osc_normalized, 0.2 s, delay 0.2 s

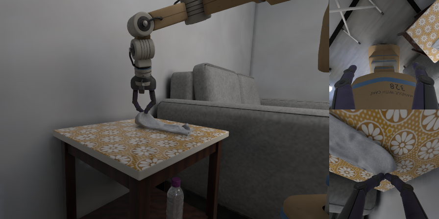R 402 -606 567, -3 -42 -91, 100 -9 1, 0, tips 0 -7 148, 0 8 149. L 284 -10 919, 0 0 -100, 0 -100 0, 126, tips 0 75 146, 0 -74 147. Camera 386 98 650, -9 -99 -11, -100 9 3

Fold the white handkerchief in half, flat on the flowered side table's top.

[-0.007, 0.011, 0.071, -0.046, 0.004, 0.013, 1.00, 0.000, 0.000, 0.000, 0.000, 0.000, 0.000, 0.000, 0.000, 0.000, 0.000, 0.000, 0.000, -1.00, 0.000, 0.000, 0.000, 0.000, 0.000, 0.000]
